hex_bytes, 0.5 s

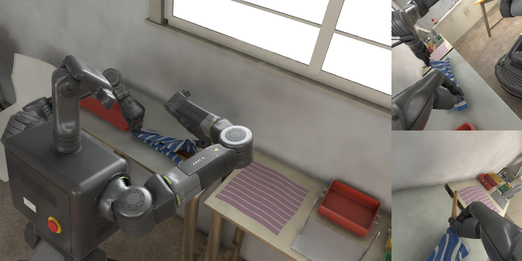R 85 903 999, -3 99 10, 99 5 -12, 0, tips 35 56 117, 17 55 124, 5 37 116, -10 43 56, -22 42 51. L -189 923 1094, 8 100 -5, -75 9 65, 0, tips 13 -44 124, 25 -50 126, 7 -54 127, -10 -42 56, -22 -42 51. Base. Camera 1757, 4 64 77, 100 -7 0

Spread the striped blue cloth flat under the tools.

80D83E7F77FE807873FFF8008008008008008008008008008008008008008008008258247F7800800800FFF800800800800800800800800800800800800800800800800800800
